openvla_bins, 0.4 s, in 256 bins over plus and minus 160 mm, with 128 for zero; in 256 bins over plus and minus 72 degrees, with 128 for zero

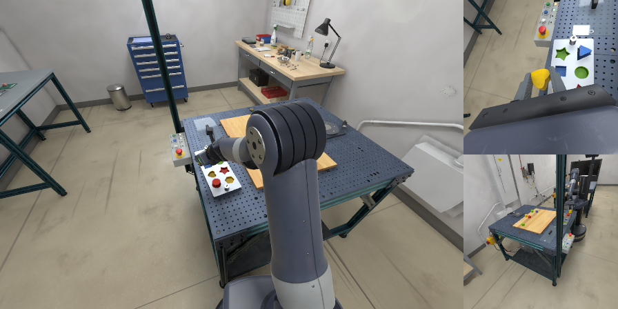R -133 12 786, -51 14 85, 72 -47 51, 36. Base. Head 0 43. Camera 691, 0 -73 -68

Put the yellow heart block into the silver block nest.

128 128 128 128 128 128 0 165 42 143 128 128
